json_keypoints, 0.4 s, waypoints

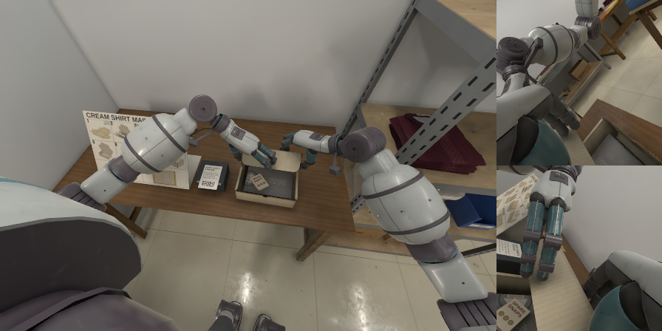R 585 15 190, 10 23 -97, 44 86 25, 61, tips 21 18 153, 29 101 155, 6 98 154. L 520 150 193, 18 -26 -95, 14 96 -24, 107, tips 21 6 154, 30 -121 154, 6 -123 154. Base. Camera 103 25 755, 56 20 -80, 33 -94 0
{"right": {"points": [573.7, -12.4, 306.6, 567.2, -19.6, 180.3, 603.0, 50.4, 200.5], "thumb": [21.2, 18.3, 153.3], "index": [29.0, 101.1, 154.6], "middle": [6.1, 98.5, 154.3]}, "left": {"points": [498.3, 181.2, 306.5, 528.8, 211.0, 177.5, 511.3, 88.6, 207.9], "thumb": [21.4, 5.5, 153.6], "index": [29.6, -121.5, 154.4], "middle": [5.6, -123.0, 154.4]}, "base": [0.0, 0.0, 0.000]}

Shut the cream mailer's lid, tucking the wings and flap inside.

{"right": {"points": [561.2, -20.8, 296.5, 556.3, -23.3, 169.7, 587.7, 49.2, 194.0], "thumb": [21.2, 16.2, 153.3], "index": [30.2, 100.2, 154.6], "middle": [6.1, 99.9, 154.6]}, "left": {"points": [485.5, 178.9, 295.9, 518.8, 209.3, 168.4, 496.3, 89.7, 194.8], "thumb": [20.4, 3.9, 153.9], "index": [29.0, -121.8, 154.3], "middle": [5.6, -120.0, 155.4]}, "base": [0.0, -0.1, 0.000]}
